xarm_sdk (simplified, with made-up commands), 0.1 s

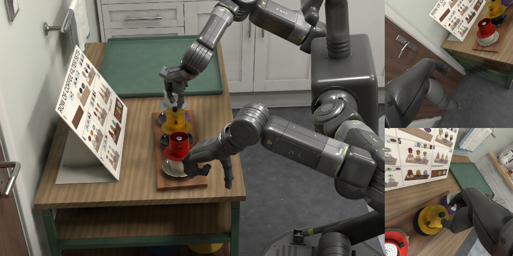R 526 -5 179, 0 -1 -100, 70 -71 1, 16, tips 15 25 124, 15 66 126, 7 44 65, -10 42 58, -22 41 53. L 353 425 240, 0 -1 -100, -94 35 0, 80, tips 15 1 125, 24 -95 126, 6 -94 125, -10 -40 66, -21 -39 60. Base. Camera 192 1485 1099, 15 -82 -56, -99 -17 -2
right.set_servo_cartesian([526.2, -5.2, 179.4, 179.6, 0.0, 44.7])
right.set_gripper_position(138)
right.move_thumb(14.7, 24.7, 124.4)
right.move_index(15.0, 66.4, 125.8)
right.move_middle(6.9, 44.0, 65.4)
right.move_ring(-10.3, 41.6, 58.5)
right.move_little(-22.2, 40.8, 53.1)
left.set_servo_cartesian([353.1, 425.4, 240.1, -179.8, -0.3, -110.2])
left.set_gripper_position(711)
left.move_thumb(14.8, 0.9, 124.5)
left.move_index(24.1, -94.6, 125.6)
left.move_middle(6.4, -94.4, 125.4)
left.move_ring(-9.7, -39.9, 66.0)
left.move_little(-20.9, -38.7, 59.7)
base.move(0.0, 0.0, 0.0)

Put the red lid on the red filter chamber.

right.set_servo_cartesian([526.3, -42.6, 207.5, 179.6, 0.0, 44.6])
right.set_gripper_position(143)
right.move_thumb(14.7, 25.7, 124.4)
right.move_index(14.7, 68.9, 125.1)
right.move_middle(5.9, 43.7, 71.1)
right.move_ring(-10.4, 40.9, 63.2)
right.move_little(-21.0, 39.5, 57.4)
left.set_servo_cartesian([352.5, 425.6, 240.1, -179.9, -0.3, -110.2])
left.set_gripper_position(716)
left.move_thumb(14.9, 1.6, 124.4)
left.move_index(24.0, -94.1, 125.6)
left.move_middle(6.3, -94.5, 125.4)
left.move_little(-20.7, -38.7, 59.9)
base.move(0.0, -0.2, 0.0)
